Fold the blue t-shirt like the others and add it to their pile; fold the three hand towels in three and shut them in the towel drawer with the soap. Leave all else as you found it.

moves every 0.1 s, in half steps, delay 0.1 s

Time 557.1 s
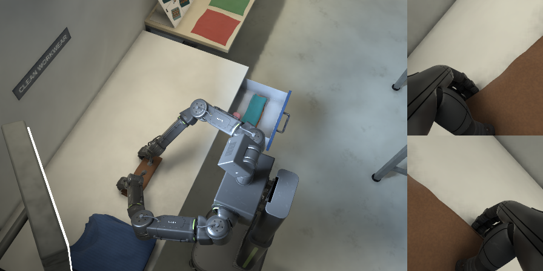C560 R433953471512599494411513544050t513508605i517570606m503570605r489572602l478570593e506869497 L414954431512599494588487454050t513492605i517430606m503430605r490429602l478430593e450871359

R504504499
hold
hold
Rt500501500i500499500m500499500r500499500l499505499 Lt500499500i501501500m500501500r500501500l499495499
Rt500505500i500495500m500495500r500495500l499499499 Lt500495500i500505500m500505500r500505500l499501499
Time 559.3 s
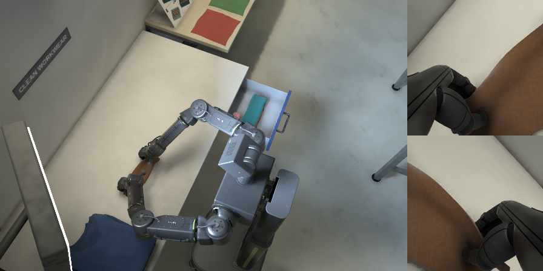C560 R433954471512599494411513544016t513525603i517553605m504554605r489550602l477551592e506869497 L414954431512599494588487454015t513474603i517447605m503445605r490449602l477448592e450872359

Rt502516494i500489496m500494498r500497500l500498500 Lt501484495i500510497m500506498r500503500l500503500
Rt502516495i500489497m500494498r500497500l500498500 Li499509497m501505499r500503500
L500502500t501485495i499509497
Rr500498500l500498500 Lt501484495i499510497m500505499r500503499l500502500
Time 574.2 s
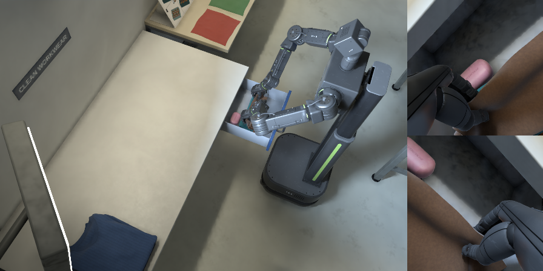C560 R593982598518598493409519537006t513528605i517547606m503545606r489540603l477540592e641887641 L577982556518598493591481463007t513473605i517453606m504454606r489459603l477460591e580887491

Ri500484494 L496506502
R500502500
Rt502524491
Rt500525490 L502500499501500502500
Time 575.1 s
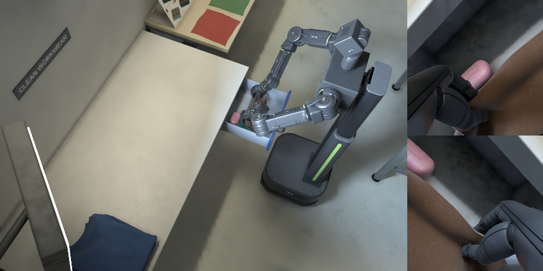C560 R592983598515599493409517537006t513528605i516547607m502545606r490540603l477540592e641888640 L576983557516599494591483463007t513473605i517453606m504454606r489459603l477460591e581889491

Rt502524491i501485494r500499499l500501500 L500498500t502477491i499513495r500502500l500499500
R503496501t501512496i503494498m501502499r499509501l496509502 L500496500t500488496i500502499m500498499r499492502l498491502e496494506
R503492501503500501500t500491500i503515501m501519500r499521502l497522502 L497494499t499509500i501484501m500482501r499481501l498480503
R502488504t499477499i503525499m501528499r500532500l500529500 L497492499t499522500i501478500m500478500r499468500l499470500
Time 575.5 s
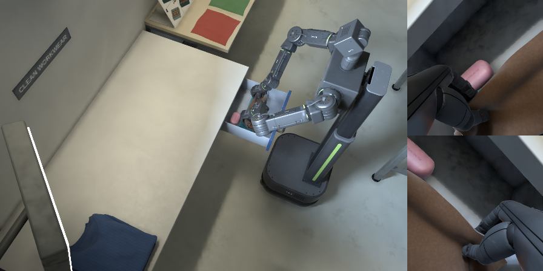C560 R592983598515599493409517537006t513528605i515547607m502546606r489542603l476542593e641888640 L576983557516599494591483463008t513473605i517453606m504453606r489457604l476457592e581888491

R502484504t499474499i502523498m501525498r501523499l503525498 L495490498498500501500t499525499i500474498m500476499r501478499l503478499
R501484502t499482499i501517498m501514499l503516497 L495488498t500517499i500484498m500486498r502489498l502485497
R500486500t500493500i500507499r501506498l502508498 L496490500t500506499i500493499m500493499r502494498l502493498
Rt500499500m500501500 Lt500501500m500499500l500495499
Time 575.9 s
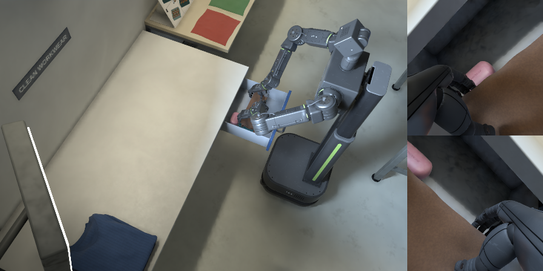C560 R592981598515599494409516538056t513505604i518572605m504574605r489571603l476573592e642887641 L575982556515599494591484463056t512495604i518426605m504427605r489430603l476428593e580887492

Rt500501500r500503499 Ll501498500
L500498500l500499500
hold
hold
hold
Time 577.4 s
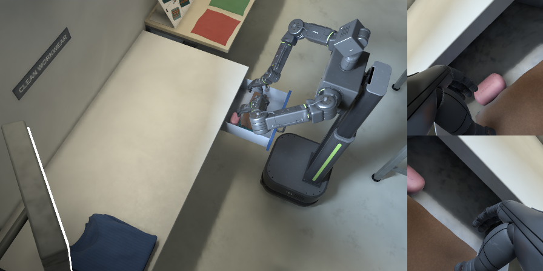C560 R590967599515599494409516538058t513504604i518574605m504575605r489575602l477577591e641879645 L574967558514599494591484462059t512496604i518425605m504426605r490425602l477423591e577879489

R502420510 L498420486500500500500e489448470
R506420515 L497422482
R508422518 L494424481
R504424524 L488426481
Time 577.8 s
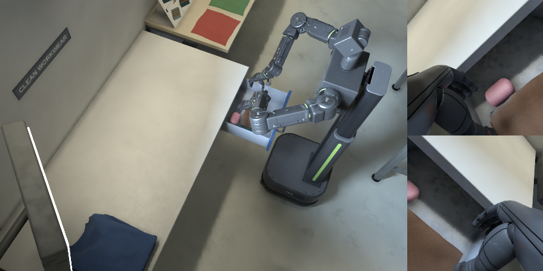C560 R591955601514599494409516538058t513504604i518575605m504575605r489575602l477577591e642871649 L573955555514599494591485462059t512496604i518425605m504426605r490425602l477423591e576871484

R497428529501500502500e517450523 L481430482501500502500
R490430537 L470432480
R487434540 L461434480
R483440542501500502500 L455438480501500502500e503454471
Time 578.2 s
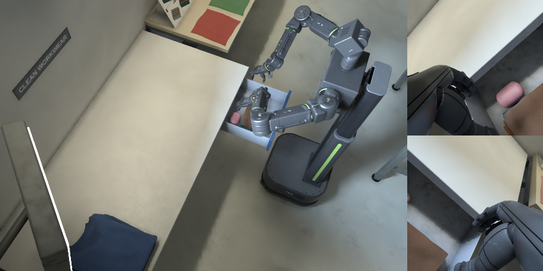C560 R590944606514599494409515538058t513504604i518575605m504575605r489575602l477577591e645864654 L569944552514599495591486462059t512496604i518425605m504426605r490425602l477423591e575865478

R483448542 L458446483
R487460536 L466460486
R492472527 L476472489
R496484517
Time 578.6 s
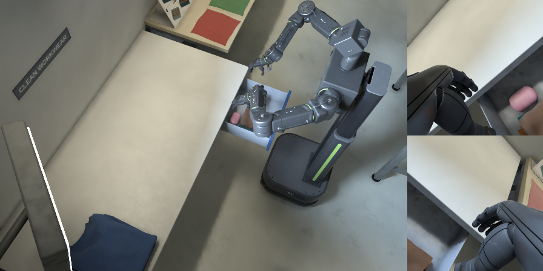C560 R587936612513599495408514538058t513504604i518575605m504575605r489575602l477577591e649858657 L563936550513599495591486462059t512496604i518425605m504426605r490425602l477423591e576858474

hold
L499496498
hold
hold
B499503500
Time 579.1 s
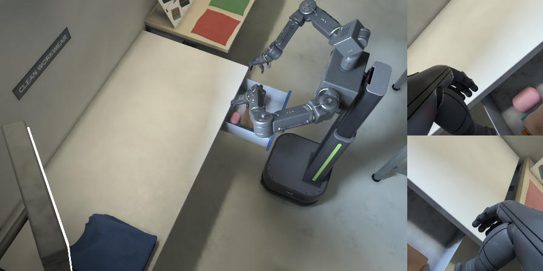C560 R587935614513599495408514538058t513504604i518575605m504575605r489575602l477577591e650857658 L561934549513599495591486462059t512496604i518425605m504426605r490425602l477423591e576857472

B495511500
B490523500
B486534500
B482544501
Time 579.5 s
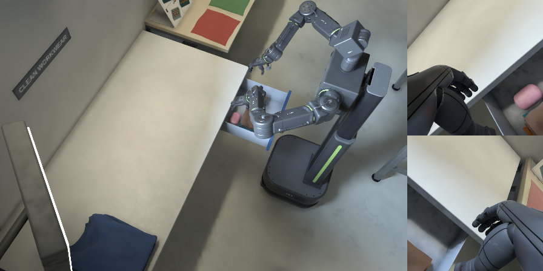C560 R587935610513599494408514538058t513504604i518575605m504575605r489575602l477577591e650857653 L561934546513599494591486462059t512496604i518425605m504426605r490425602l477423591e576857467

B478552501
B476557501
B475559501
B476558501
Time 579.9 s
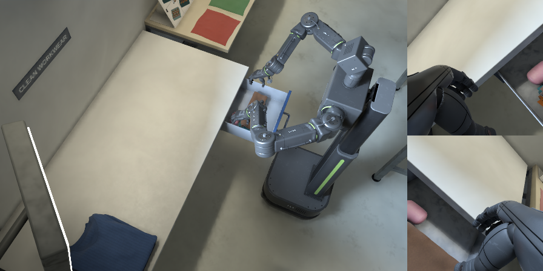C560 R586935585513599495408514537058t513504604i518575605m504575605r489575602l477577591e650857630 L561934521513599495592486462059t512496604i518425605m504426605r490425602l477423591e576857444

B477554500
R501500502 B480548500
B483540501
B487530501
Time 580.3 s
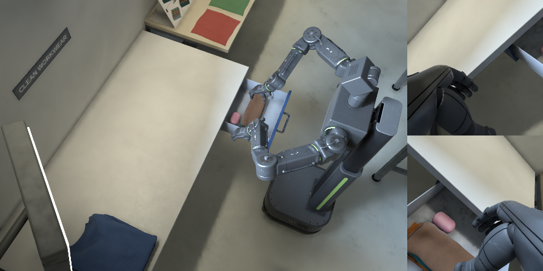C560 R586935559513599495408514537058t513504604i518575605m504575605r489575602l477577591e649857604 L561934495513599495592486462059t512496604i518425605m504426605r490425602l477423591e576857419

B492518500
hold
hold
hold
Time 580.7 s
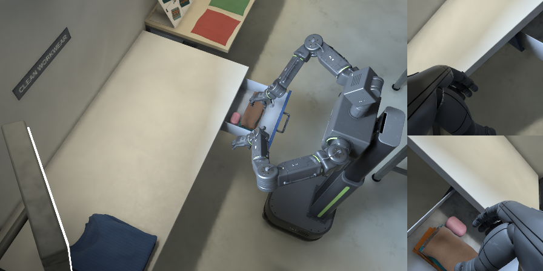C560 R586935549513599495408514537058t513504604i518575605m504575605r489575602l477577591e650857595 L561934485513599495592486462059t512496604i518425605m504426605r490425602l477423591e576857409

hold
hold
hold
hold
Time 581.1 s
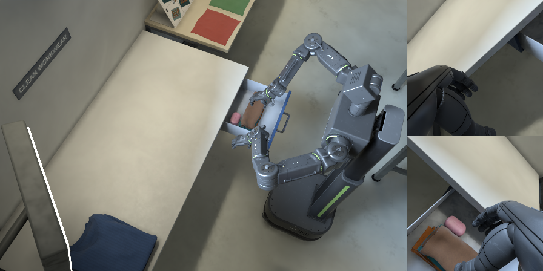C560 R586935551513599495408514537058t513504604i518575605m504575605r489575602l477577591e649857595 L561934486513599495592486462059t512496604i518425605m504426605r490425602l477423591e576857409

hold
R508504503501500502500t500502500i500498500m500499500r500498500l500499500
R515510505502500506500t500508500i500493500m500493500r500493500l500494501
R527524508504500509500t500513500i500487500m500488500r500488500l500488500
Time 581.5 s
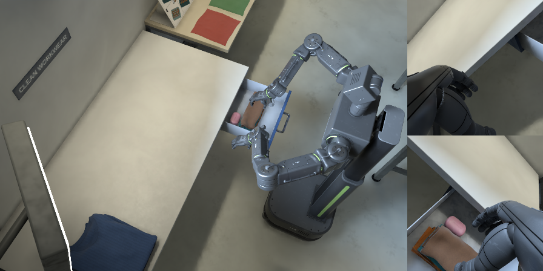C560 R586935551513599495408514537058t513504604i518574605m504575605r489575602l477576591e649857595 L561934486513599495592486462059t512496604i518425605m504426605r490425602l477423591e576857409

R539536514506500515500t500503500i500496500m500495500r500494500l499494500
R555548516509500520500t500506500i500497500r500495500l499495500
R567554515510500524500t500501500i500498500m500498500
R576552511509500527500t500504500i500496500m500495500r500497500l500497500
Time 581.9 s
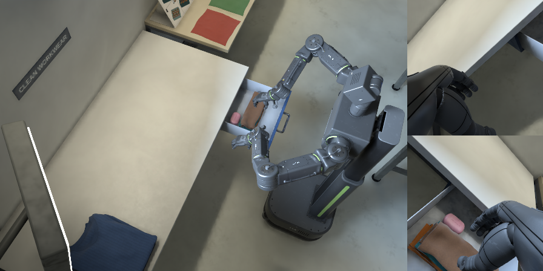C560 R591940552506600498408507538041t513513604i518566605m504567605r489565602l477567592e654861597 L561934486513599495592486462059t512496604i518425605m504426605r490425602l477423591e576857409

R583548511509500527500e559550516
R586546509510500528500t500506500i500497500m500499500e559550512
R587546507510500528500t501514497i500493499m500498499e567556511
R590542503510500528500t500503500i500498500m500499500e583568506
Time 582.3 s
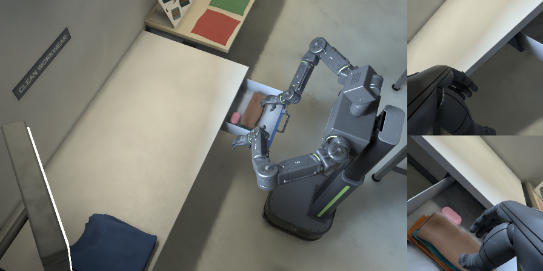C560 R602948555492600503408491537033t513517604i518562605m504562605r489563602l477564592e663869600 L561934486513599495592486462059t512496604i518425605m504426605r490425602l477423591e576857409

R593538500510500528500t500496500i500502500e595572503
R596528496511500526500e601566498
R598522491510500524500e602558494
R600516486509500520500e598548491
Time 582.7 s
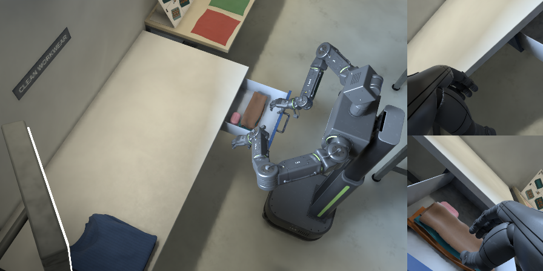C560 R616954555477597509410475537030t513519604i518561605m504562605r489562602l477564592e677879601 L561934486513599495592486462059t512496604i518425605m504426605r490425602l477423591e576857409

R601512481507500517500e594540486
R594514480506500515500e583536485
R583518480505500513500e568532482
R567536483e553536477
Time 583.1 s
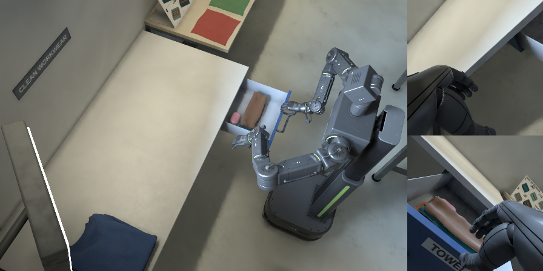C560 R631956553468594513413465535032t513517604i518562605m504561605r489562602l477564592e692886600 L561934486513599495592486462059t512496604i518425605m504426605r490425602l477423591e576857409

R550554485e543540473
R537572491e537544469
R526578494e532546467
R516568497e524538470
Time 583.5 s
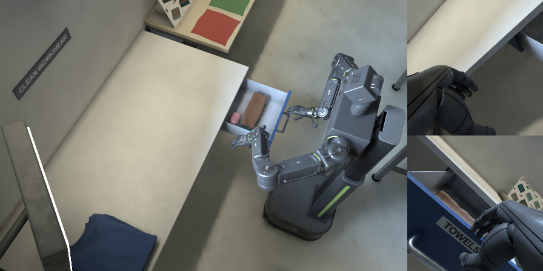C560 R640964551464592514415461535032t513517604i518562605m504561605r489562602l477564592e700892596 L561934486513599495592486462059t512496604i518425605m504426605r490425602l477423591e576857409

R507550497e514530477
R504530498
R502514499
hold
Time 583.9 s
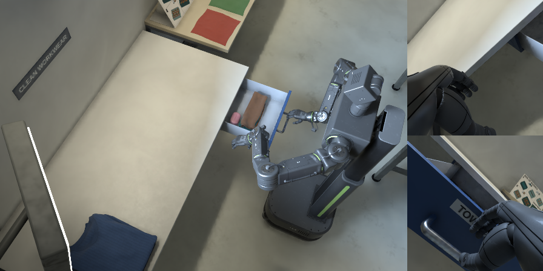C560 R642973550464592514415461535032t513517604i518562605m504561605r489562602l477564592e703898592 L561934486513599495592486462059t512496604i518425605m504426605r490425602l477423591e576857409

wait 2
R500500500
R500504500
R497508499e506506493
R496510500e507510491
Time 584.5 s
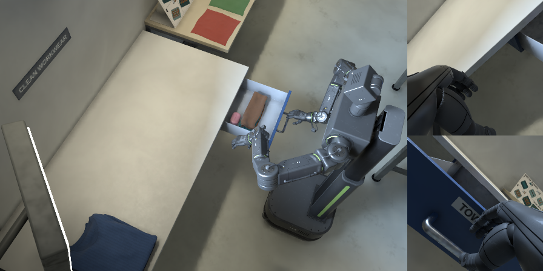C560 R642974550464592514415461535032t513517604i518562605m504562605r489562602l477564592e703898592 L561934486513599495592486462059t512496604i518425605m504426605r490425602l477423591e576857409

R496512500e507510491
R496514502e503510492
R496514502e501510493
R496514500e503510492
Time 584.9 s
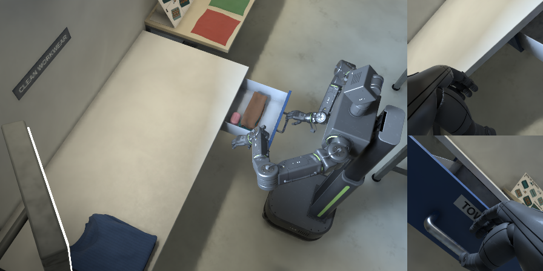C560 R641976551464592514415461535032t513517604i518562605m504562605r489562602l477564592e704899590 L561934486513599495592486462059t512496604i518425605m504426605r490425602l477423591e576857409

R496514500e503510492
R496514500e504510490
R496514502e504510490
R496512502e504510490
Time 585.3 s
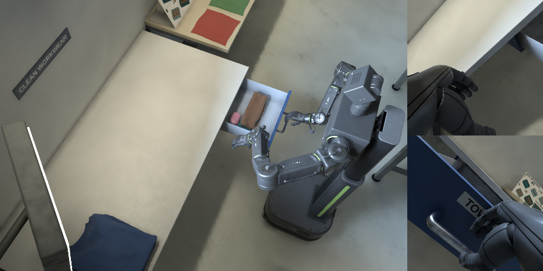C560 R640978551464592514415461535032t513517604i518562605m504562605r489562602l477564592e704901589 L561934486513599495592486462059t512496604i518425605m504426605r490425602l477423591e576857409

R496514502
R494512500
R496514500
R496514500
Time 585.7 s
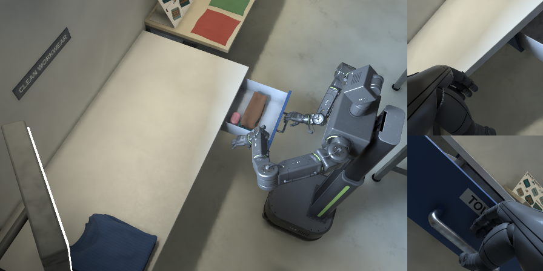C560 R639980551464592514415461535032t513517604i518562605m504561605r489562602l477564592e705902588 L561934486513599495592486462059t512496604i518425605m504426605r490425602l477423591e576857409

R496514500
R494514500
R494514500
R494514500
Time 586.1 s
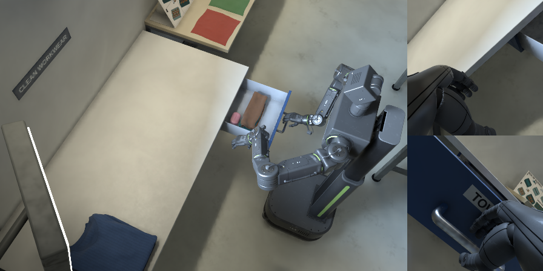C560 R638983551464592514415461535032t513517604i518562605m504561605r489562602l477564592e704904587 L561934486513599495592486462059t512496604i518425605m504426605r490425602l477423591e576857409

R494514502
R494514502
R494514502500502500500
R494512502
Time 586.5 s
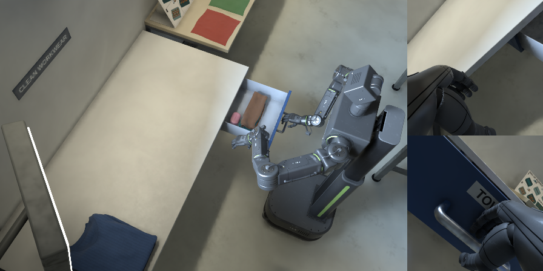C560 R637985552464592514415461535032t513517604i518562605m504561605r489562602l477564592e703905586 L561934486513599495592486462059t512496604i518425605m504426605r490425602l477423591e576857409

R494512500
R494510502
R496512502
R497510503
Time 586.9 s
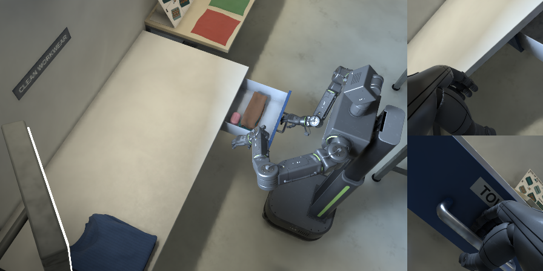C560 R636987552464592515415461535032t513517604i518562605m504561605r489562602l477564592e702906585 L561934486513599495592486462059t512496604i518425605m504426605r490425602l477423591e576857409

R496510502
hold
R496504502m499502500
hold
